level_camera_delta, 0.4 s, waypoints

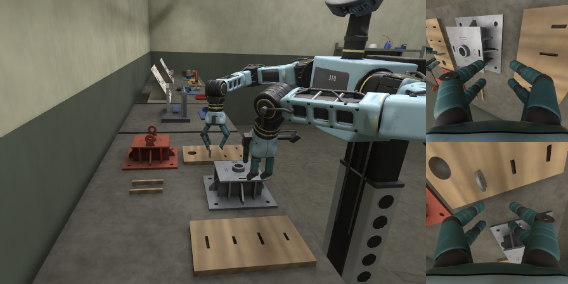R 22 397 1049, 2 100 -10, 98 -3 -17, 40, tips 19 -28 132, 19 28 131, -19 28 131, -19 -29 132. L 122 317 668, -6 90 43, 12 44 -89, 40, tips 19 28 131, 19 -28 131, -19 -28 131, -19 28 132. Base. Camera 498, 1 35 94, 100 -3 0

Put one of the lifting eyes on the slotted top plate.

R483511532510463504499t500499500i500499500m500500500r500499500 L500500500500500500499i500500500m500500500r500500500 B500500500
